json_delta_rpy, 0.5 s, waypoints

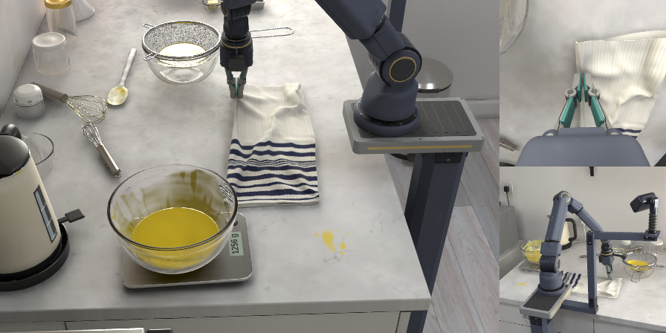R 408 -211 35, 0 -14 -99, -100 0 0, 3. Camera 441 1156 879, -4 -79 -62, -100 4 0

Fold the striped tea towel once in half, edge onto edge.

{"arm": {"position": {"x": 0.2, "y": -2.4, "z": -6.5}, "rotation": {"roll": 0.0, "pitch": 0.0, "yaw": 0.1}, "grip": 0.00}}
